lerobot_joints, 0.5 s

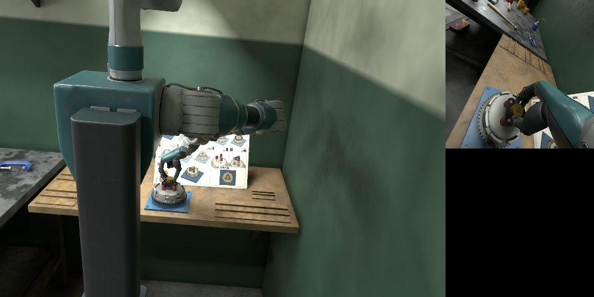R joints 76 41 -108 92 96 -30 -31, 516 -51 103, 1 -1 -100, 30 95 -1, 22, tips 15 29 124, 25 66 125, 6 66 125, -10 43 56, -22 42 51. Torso joints 842. Base. Camera -720 -205 757, 92 -3 -38, 0 -100 9
{"j1.pos": 76.1, "j2.pos": 41.2, "j3.pos": -108.0, "j4.pos": 92.3, "j5.pos": 96.0, "j6.pos": -29.9, "j7.pos": -30.6, "grip.pos": 23, "thumb_x.pos": 15.0, "thumb_y.pos": 29.0, "thumb_z.pos": 123.9, "index_x.pos": 24.6, "index_y.pos": 65.6, "index_z.pos": 124.9, "middle_x.pos": 6.3, "middle_y.pos": 65.7, "middle_z.pos": 124.7, "ring_x.pos": -10.4, "ring_y.pos": 42.8, "ring_z.pos": 56.2, "little_x.pos": -22.0, "little_y.pos": 41.7, "little_z.pos": 50.9, "t1.pos": 842.4, "forward.pos": 0.0, "left.pos": 0.0, "turn_left.pos": 0.0}

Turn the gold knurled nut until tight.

{"j1.pos": 71.2, "j2.pos": 43.7, "j3.pos": -102.8, "j4.pos": 99.5, "j5.pos": 60.4, "j6.pos": -31.9, "j7.pos": 15.7, "grip.pos": 7, "thumb_x.pos": 19.6, "thumb_y.pos": 60.9, "thumb_z.pos": 109.9, "index_x.pos": 21.5, "index_y.pos": 49.2, "index_z.pos": 119.1, "middle_x.pos": 5.3, "middle_y.pos": 49.3, "middle_z.pos": 117.7, "ring_x.pos": -10.6, "ring_y.pos": 43.1, "ring_z.pos": 56.1, "little_x.pos": -21.6, "little_y.pos": 41.7, "little_z.pos": 50.8, "t1.pos": 842.0, "forward.pos": 0.0, "left.pos": 0.0, "turn_left.pos": 0.0}
